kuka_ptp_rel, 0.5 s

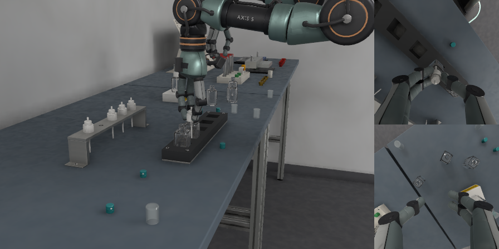R joints 27 12 75 11 -102 -75, 557 -331 1013, 0 0 -100, 31 95 0, 45, tips 0 -32 145, 12 30 146, -12 30 147. L joints -3 -4 101 -4 -97 -40, 403 217 930, 0 0 -100, -77 63 0, 12, tips 0 15 145, 12 -13 146, -12 -14 147. Torso joints 925. Base. Camera 20 1018 1164, 43 -86 -28, -90 -44 0

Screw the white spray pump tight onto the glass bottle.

R: GRIP(44.9)
L: PTP_REL {A1 0.45, A2 0.21, A3 -0.52, A4 0.25, A5 -0.04, A6 -62.40}
L: GRIP(0.6)
